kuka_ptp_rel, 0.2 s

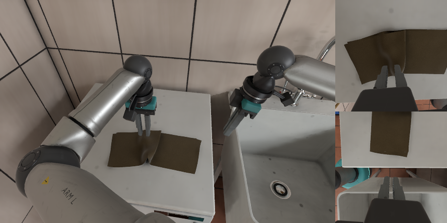R joints 84 11 -79 87 86 -88 -10, 408 83 144, 1 19 -98, 100 -8 -1, 7. L joints 50 62 -41 97 73 -104 27, 401 339 97, 0 1 -100, 3 -100 -1, 14. Torso joints 258. Camera 30 215 553, 72 10 -69, 14 -99 1

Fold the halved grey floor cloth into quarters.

R: PTP_REL {A1 -1.50, A2 -8.24, A3 -2.71, A4 -8.02, A5 -2.44, A6 1.17, A7 0.23}
R: GRIP(8.3)
L: PTP_REL {A1 -1.72, A2 4.72, A3 1.42, A4 -3.43, A5 1.62, A6 2.18, A7 -4.92}
L: GRIP(9.8)
